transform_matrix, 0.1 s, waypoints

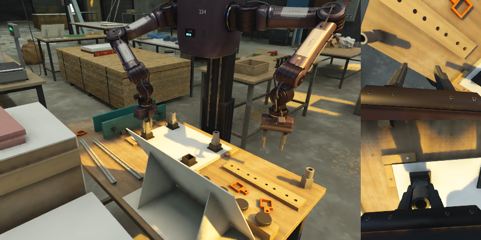R 382 -99 64, 0 0 -100, -99 12 0, 29. L 240 471 128, 0 0 -100, 35 -94 0, 56. Base. Camera 1128 744 625, -70 -58 -42, -65 76 1
right matrix: -0.119 -0.993 0.000 0.382 -0.993 0.119 0.000 -0.099 0.000 0.000 -1.000 0.064; gripper: 0.029
left matrix: 0.935 0.354 0.000 0.240 0.354 -0.935 -0.002 0.471 -0.001 0.002 -1.000 0.128; gripper: 0.056
base: 0.000 0.000 0.000

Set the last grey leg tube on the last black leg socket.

right matrix: -0.118 -0.993 -0.001 0.382 -0.993 0.118 -0.004 -0.100 0.004 0.000 -1.000 0.064; gripper: 0.000
left matrix: 0.893 0.450 -0.001 0.238 0.450 -0.893 -0.003 0.526 -0.002 0.003 -1.000 0.128
